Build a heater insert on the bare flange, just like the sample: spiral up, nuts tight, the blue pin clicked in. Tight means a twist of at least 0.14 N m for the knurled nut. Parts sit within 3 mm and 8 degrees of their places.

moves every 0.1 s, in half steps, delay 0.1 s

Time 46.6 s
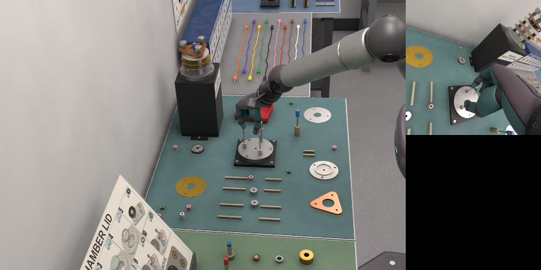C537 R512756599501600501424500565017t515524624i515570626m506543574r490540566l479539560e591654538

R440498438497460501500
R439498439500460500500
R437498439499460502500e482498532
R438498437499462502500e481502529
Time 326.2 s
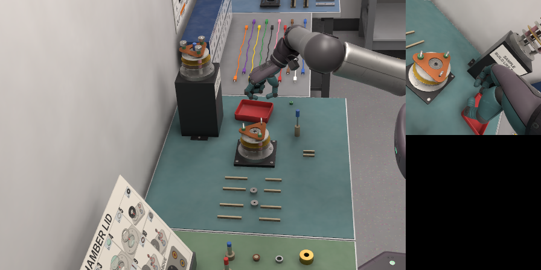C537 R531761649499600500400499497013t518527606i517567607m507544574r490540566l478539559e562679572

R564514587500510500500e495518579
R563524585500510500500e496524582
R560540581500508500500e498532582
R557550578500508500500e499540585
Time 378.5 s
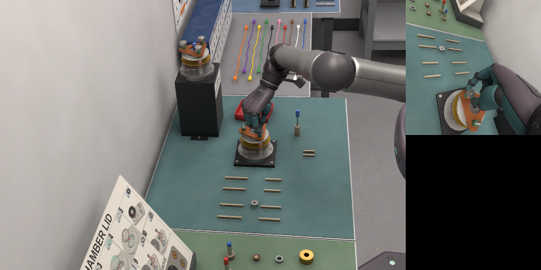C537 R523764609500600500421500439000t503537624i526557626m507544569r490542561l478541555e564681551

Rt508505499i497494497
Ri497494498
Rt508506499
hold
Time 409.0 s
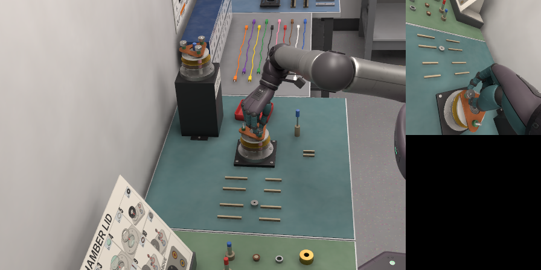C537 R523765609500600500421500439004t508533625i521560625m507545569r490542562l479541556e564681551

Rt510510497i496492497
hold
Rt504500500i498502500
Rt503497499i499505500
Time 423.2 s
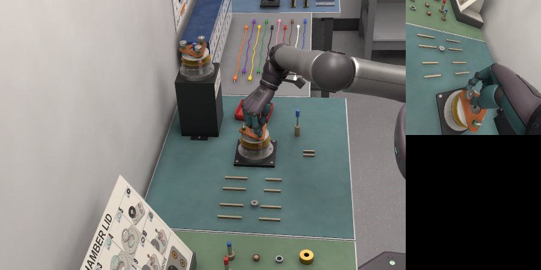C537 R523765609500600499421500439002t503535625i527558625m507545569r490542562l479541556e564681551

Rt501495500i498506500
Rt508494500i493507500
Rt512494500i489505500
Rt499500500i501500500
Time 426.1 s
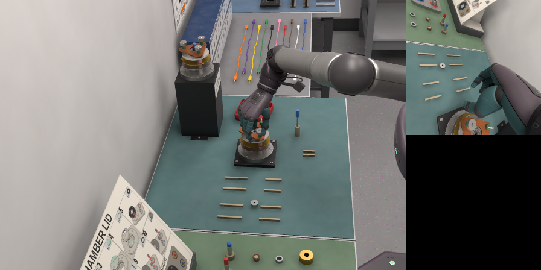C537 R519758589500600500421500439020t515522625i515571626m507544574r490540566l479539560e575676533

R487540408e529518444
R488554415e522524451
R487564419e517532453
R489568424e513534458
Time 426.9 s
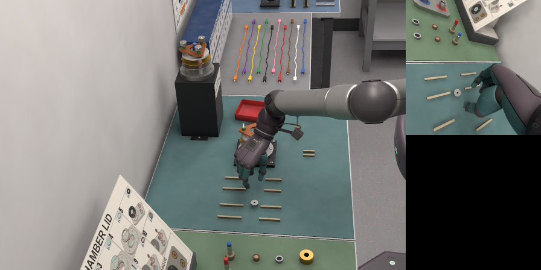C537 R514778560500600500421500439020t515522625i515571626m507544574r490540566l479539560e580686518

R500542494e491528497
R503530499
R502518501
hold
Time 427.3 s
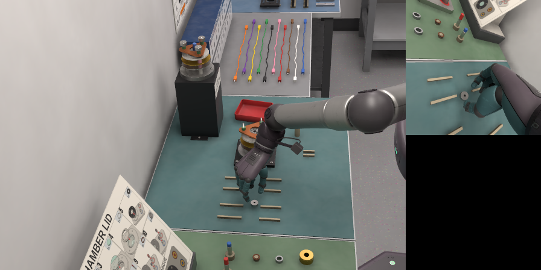C537 R514785558500600500421500439020t515522625i515571626m507544574r490540566l479539560e579690518

hold
hold
R502504501
R502510501
R502518501
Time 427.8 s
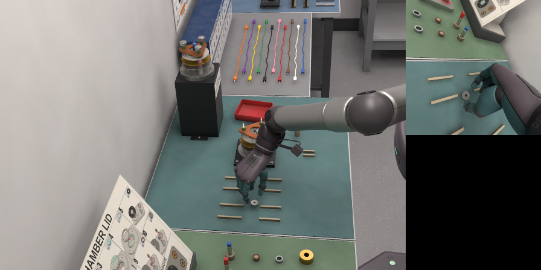C537 R514786558500600500421500439020t515522625i515571626m507544574r490540566l479539560e579691518

R502520501
R504522501
R504520501
R502514501
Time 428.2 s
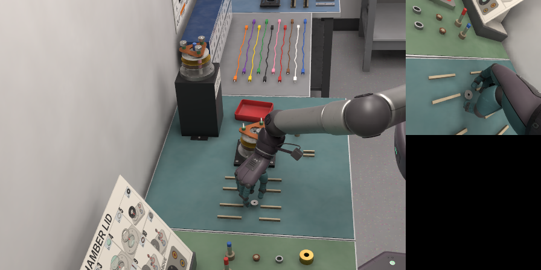C537 R514790558500600500421500439020t515522625i515571626m507544574r490540566l479539560e578693518

R502510501
hold
hold
hold
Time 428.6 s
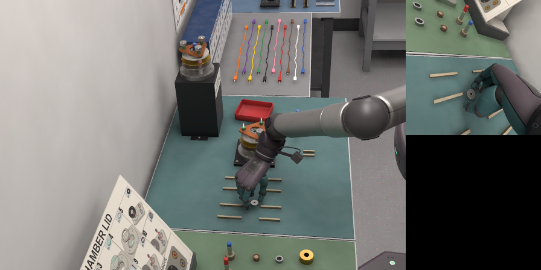C537 R514792558500600500421500439020t515522625i515571626m507544574r490540566l479539560e577694518

Rt500506500i500494500
hold
Rt500506500i500494500
Rt499505500i500494500
Rt499505500i500494500
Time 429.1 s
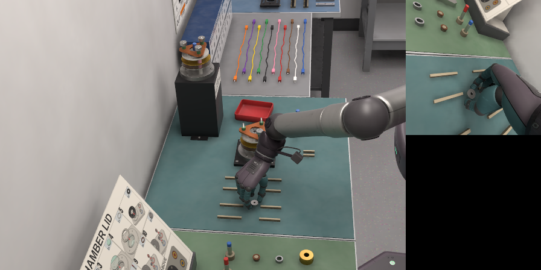C537 R514792558500600500421500439011t515528625i515565626m507544574r490540566l479539560e577694518

Rt500505500i501493500
Rt501503499i501496499
Rt501507497i501492497m500500499r500500499l500500498
Rt502512496i502488496m500500497r500500497
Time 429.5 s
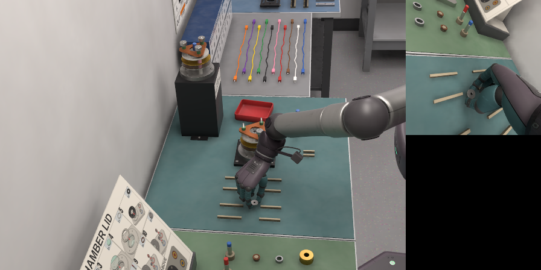C537 R514792558500600500421500439008t515530625i516562626m507544574r490540566l479539560e577694518

Rt501513496l501500497
Ri502489496m500500497r500500497
R502496501m500500497r500500497l501500498
R502492501m500500497l500500498
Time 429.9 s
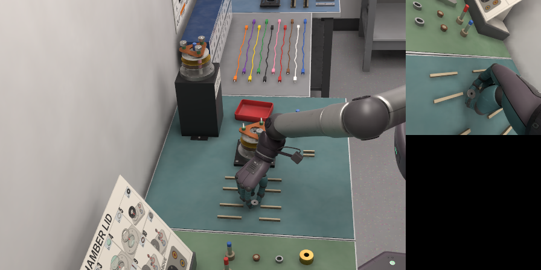C537 R514792558500600500421500439007t515531624i516561626m507544571r490540563l479539557e577694518

R502486501t502512497m500500497r500500497l500500498
R501480503
R501472504m500500497r500501497l500501498
R502464507e507484498
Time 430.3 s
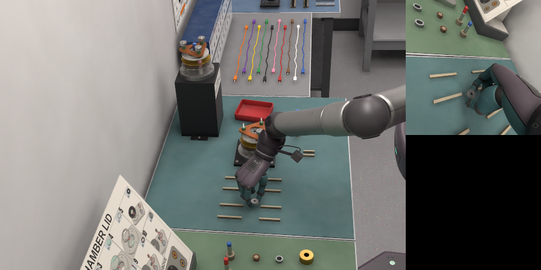C537 R514790558500600500421500439007t515531624i516561625m507544567r490540560l479540554e578692519

R503452516m500500497r500501498l500501498e506478502
R502444529e503474510
R499436542m500501498r500501498l500501498e497468520
R499432555e492468529
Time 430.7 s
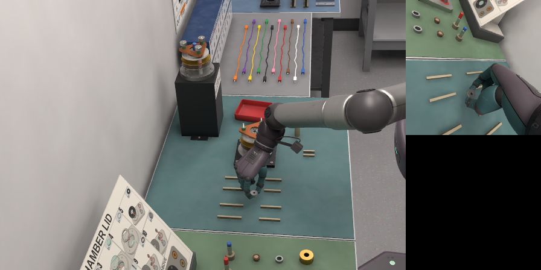C537 R514781561500600500421499439007t515531624i516561625m507544564r490541557l479541552e578687520

R501432562e488468534
R501434566e486472538
R500438570e483476541
R499444574e477482545
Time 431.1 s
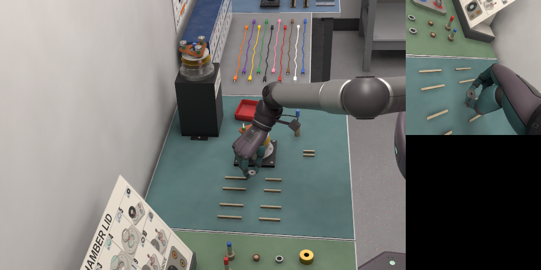C537 R513770572500600500421499439007t515531624i516561625m507545563r490542556l478542551e576682526

R499450578e473484550
R500454583e472488554
R499458585e472492558
R499464585e472496560
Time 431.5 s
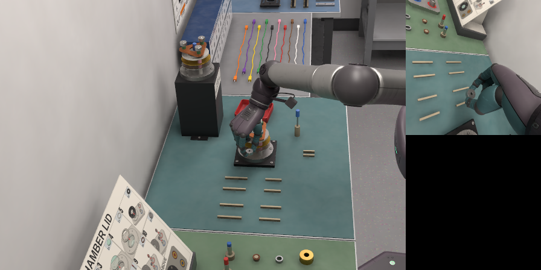C537 R513761586500600500421500439007t515531624i516561625m507545563r490542556l478542551e571679535

R498472587e470500564
R498482589e466506569
R499492591e467512573
R499500591e467516573
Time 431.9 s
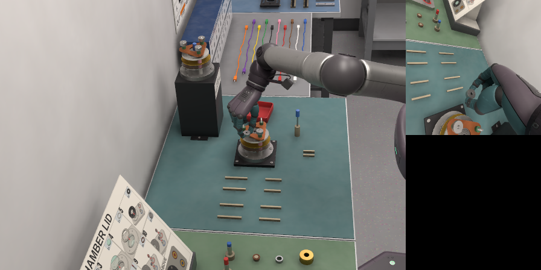C537 R512757601500600500421500439007t515531624i516561625m507545563r490542556l478542551e566680547

R499504585e472518571
R499506572e477518562
R499508555e483516547
R501510539t503512497i501489497m500500499r500501500e488514534
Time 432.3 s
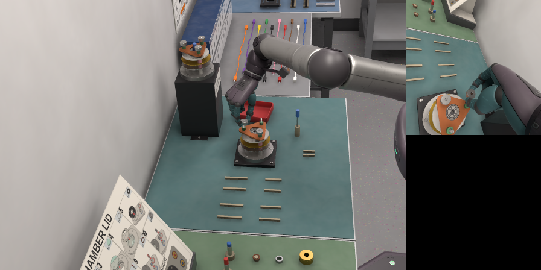C537 R511758615500600499421500439007t515531624i516561625m507545563r490542556l478542551e562683558

R501508522
R502506511
hold
hold
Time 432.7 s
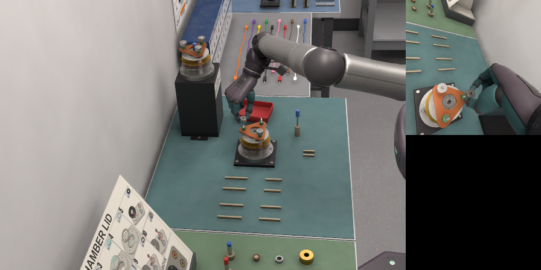C537 R511759619500600499421500439007t517531624i515562626m507545562r490543556l478542551e561684561

hold
R502500501
R502502501
R502504501t500511497i502488496
R504504501
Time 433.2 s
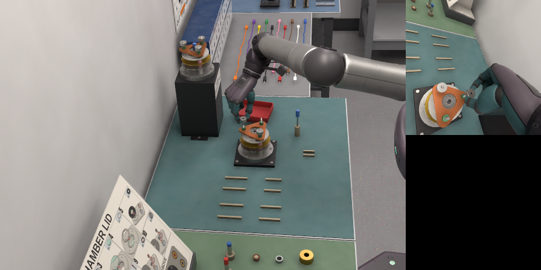C537 R511760619500600500421500439007t517531624i515562626m507545562r490543556l478542551e561684561

R504504499
hold
R502502501
R502502501
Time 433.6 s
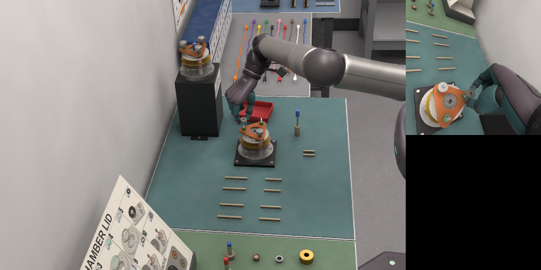C537 R511760619500600500421500439007t516531624i515561625m507545562r490543556l478542551e560684561

hold
R504502501
R504502501
R502502501
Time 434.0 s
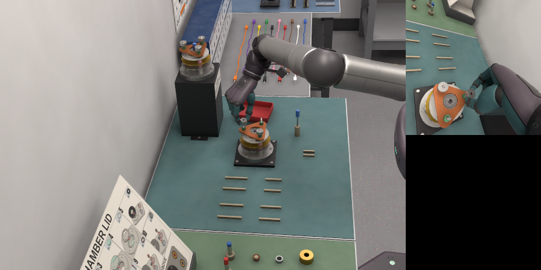C537 R511761619500600500421499439007t516531624i515561625m507545562r490543556l478542551e560684561

R502504501
R502504501
R502506501
R503506503
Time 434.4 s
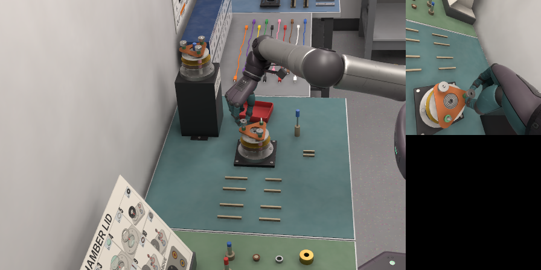C537 R511762619500600500421500439007t516531624i515561625m507545562r490543556l478542551e560685561

R504506501
R504506501
R502506501
R502506501
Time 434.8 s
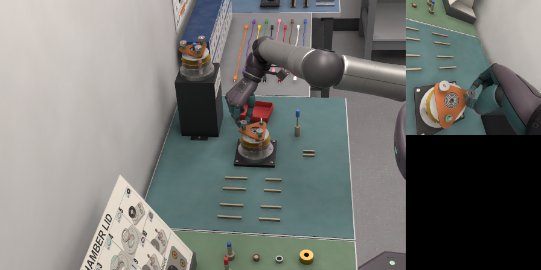C537 R511763619500600500421500439007t516531624i515561625m507545562r490543556l478542551e560685561

R502504501
R502502501
R504502501
R504502501
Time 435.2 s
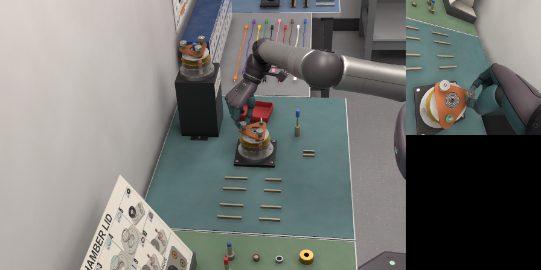C537 R511764619500600500421500439007t516531624i515562625m507545562r490543556l478542551e560686561

R504502501
hold
R502498501
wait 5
Rt501510497i502490497
R504500501t500503499i500497499m500500501r500500501l500500501
Rt500495500i500505500m500500502r500499502l500499502
Rt498496500i501504500m500500503r500499503
Rt494497500i507502500m500500503l501499502
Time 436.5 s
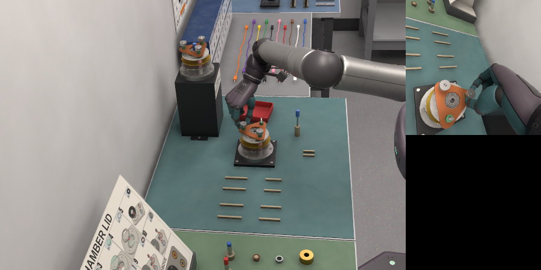C537 R511764619500600500421500439010t515529624i515564625m507545564r490542558l478541552e560686562

Rt488502500i511498500r500500502
R502498501t487506500i512494500m500500502l501500502
Rt492507500i508493500r500500502
Rt499508500i501492499l500500501
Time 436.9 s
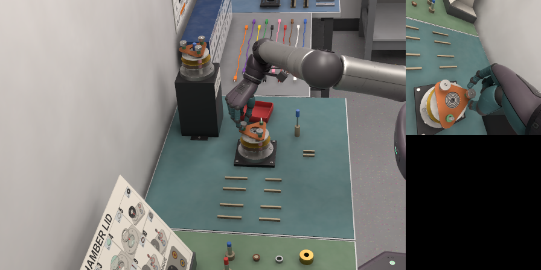C537 R511764619500600500421500439008t503531624i528562626m507545567r490542560l479540554e560686562

Rt506510499i496491498m500500501
Rt508510499i494490497
Rt508506500i495493498l500500501
Rt509505499m500500501r500500501
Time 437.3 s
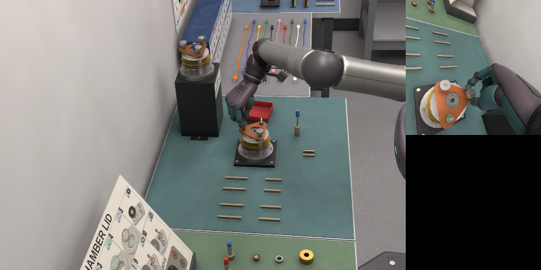C537 R511764619500600500421500439000t504536625i527557625m507545568r490542561l479540555e560686562

Ri496493498
Rt510506498i495493497
Rt510507498i494493497
Rt510507497i494492496
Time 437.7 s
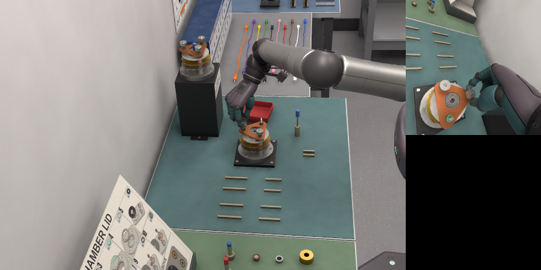C537 R511764619500600499421499439003t507533625i523559626m507545569r490542562l479540556e560686562

Rt510509497i495491496
Rt510510497i497491497
hold
Rt504499500i499501500
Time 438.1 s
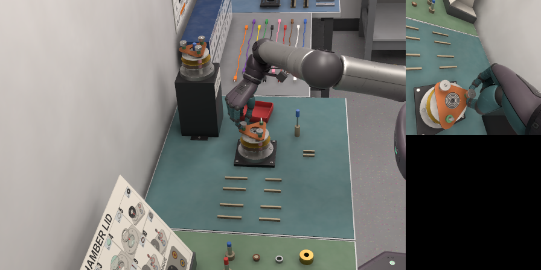C537 R511764619500600500421500439007t514531625i516562626m507545569r490542562l479540556e560686562

Rt502496500i499504500
hold
Rt496497500i503502500
Rt489501500i509499500
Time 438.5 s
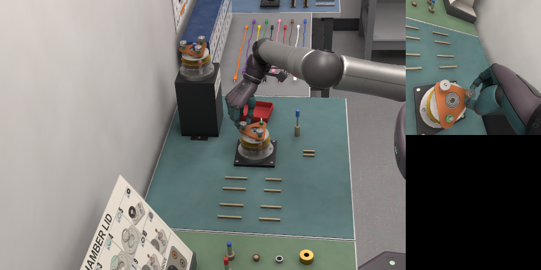C537 R511764619500600500421500439012t517528625i515566626m507545569r490542562l479540556e560686562

Rt485505500i513495500
Rt487507499i511494499
Rt495508499i504493499
Rt504509499i498491498
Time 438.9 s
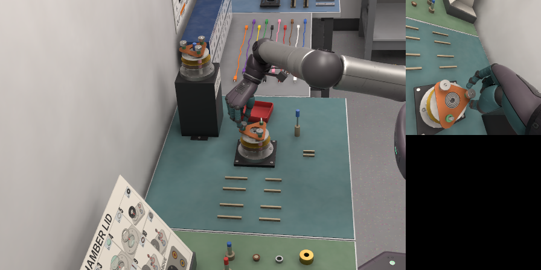C537 R511764619500600500421500439005t501532624i529561625m507545569r490542562l479540556e560686562

Rt508510499i494489497
Rt509506500i495492498
hold
Rt509506499i496493498
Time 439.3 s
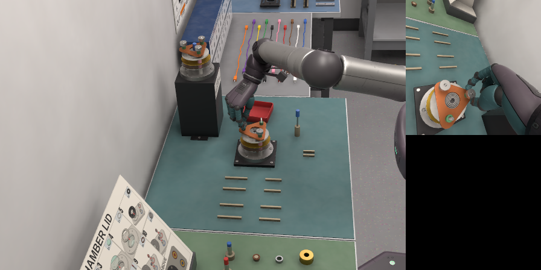C537 R511764619500600500421500439001t504536624i526557626m507545569r490542562l479540556e560686562

Rt509506498i495493497
Rt510506498i494493497
Rt511507498i494493497
Rt511508498i495492497
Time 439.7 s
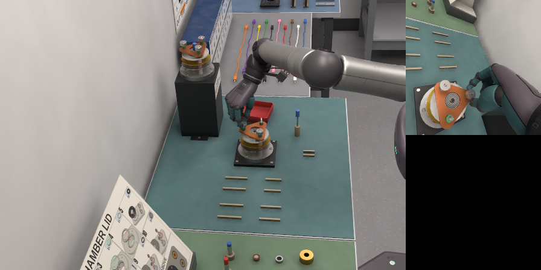C537 R511764619500600499421499439004t507533624i522560626m507545569r490542562l479540556e560686562

Rt511510497i496491497
hold
Rt505500500i498500500
Rt503497500i499502500
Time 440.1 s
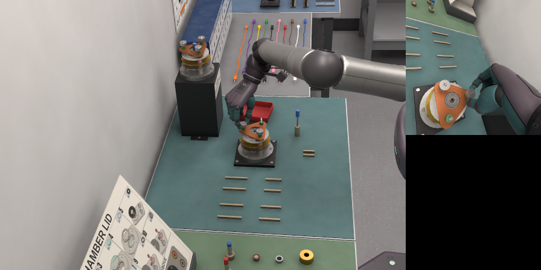C537 R511764619500600500421499439007t515531625i515563626m507545569r490542562l479540556e560686562

Rt502496499i499503499
Rt499497499i502502499
Rt492499500i507500500m500499501
Rt487503500i512497500
